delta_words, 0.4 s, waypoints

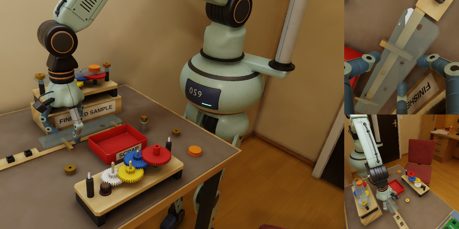R -245 419 633, 2 100 1, -69 1 72, 60, tips 0 -45 146, 29 18 145, -30 18 145. Base. Camera 452, 5 48 88, 100 -10 0

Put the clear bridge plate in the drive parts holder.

R down 15 tipaway 0 close 15t500516497i498490498m502490498 B500500500
